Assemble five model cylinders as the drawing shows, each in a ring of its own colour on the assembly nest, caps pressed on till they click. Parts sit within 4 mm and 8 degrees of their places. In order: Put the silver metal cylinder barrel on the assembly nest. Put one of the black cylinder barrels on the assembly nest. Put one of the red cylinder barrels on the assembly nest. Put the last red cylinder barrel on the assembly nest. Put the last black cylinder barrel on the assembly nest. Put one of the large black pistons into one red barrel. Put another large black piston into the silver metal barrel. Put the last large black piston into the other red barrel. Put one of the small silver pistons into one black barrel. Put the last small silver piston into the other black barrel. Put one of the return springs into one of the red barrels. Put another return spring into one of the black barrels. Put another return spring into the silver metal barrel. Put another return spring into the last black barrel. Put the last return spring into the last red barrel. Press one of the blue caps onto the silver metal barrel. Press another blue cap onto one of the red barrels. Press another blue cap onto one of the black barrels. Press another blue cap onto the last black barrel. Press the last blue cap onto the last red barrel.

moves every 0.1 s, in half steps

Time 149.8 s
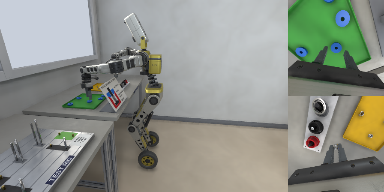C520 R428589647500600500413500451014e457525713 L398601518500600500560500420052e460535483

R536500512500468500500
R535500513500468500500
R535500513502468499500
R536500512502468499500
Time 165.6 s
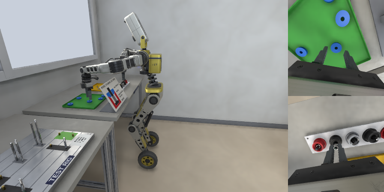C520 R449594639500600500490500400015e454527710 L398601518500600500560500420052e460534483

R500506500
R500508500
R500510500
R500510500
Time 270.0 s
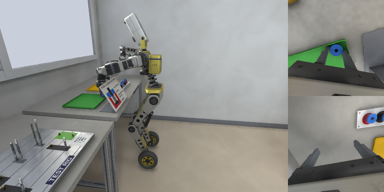C520 R442570700500600500496500400110e504529734 L417608548500600500578500437045e453539487

L500500500500500500460
L500500500500500500460
L500500500500500500490
L500500500500500500490
L500500500500500500490
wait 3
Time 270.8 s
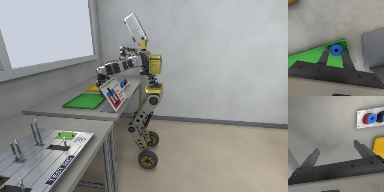C520 R442570700500600500496500400110e504529734 L417608548500600500578500437039e454539487

L500488500
L500476500
L500462500
L500452500
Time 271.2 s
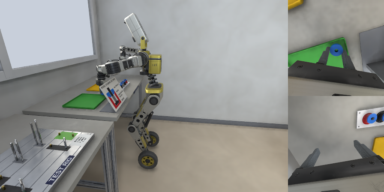C520 R442570700500600500496500400110e504529734 L417602548500600500578500437039e454537487

L500448504
L502448511500502500500
L508456521500506500500
L511464531500508500500
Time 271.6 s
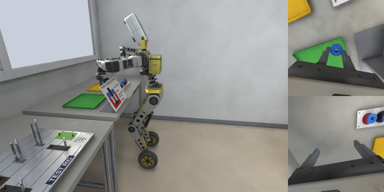C520 R442570700500600500496500400110e504529734 L418592551500600500576500435039e453535487

L515476545500512500500
L519486556502514499500e462490529
L529494567502518499500
L536498574500524500500
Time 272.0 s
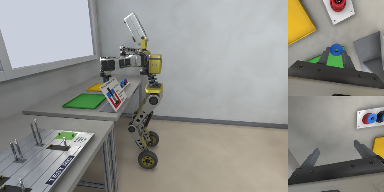C520 R442570700500600500496500400110e504529734 L423589564500600500568500427039e445533493

L541500576500528500500
L545500574500528500500
L545500566502528499500
L543500560502526499500
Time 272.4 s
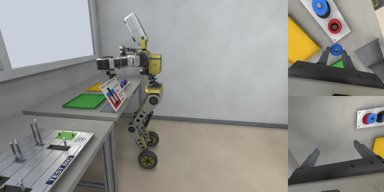C520 R442570700500600500496500400110e504529734 L432589579500600500551500414039e434534505

L540502551500524500500
L534504542500520500500e472498549
L527508535502516499500
L523512528502514499500
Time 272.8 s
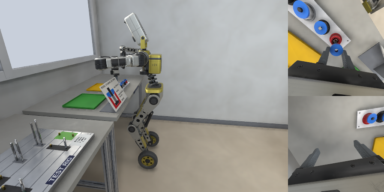C520 R442570700500600500496500400110e504529734 L439590588500600500538500408039e428534516

L516514518500510500500
L509512511
L503508505500502500500
hold
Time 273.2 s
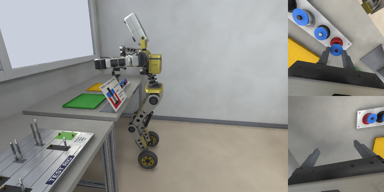C520 R442570700500600500496500400110e504529734 L441592590500600500535500406039e426536519

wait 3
L501502497
L501506497
L502508499
L501508502
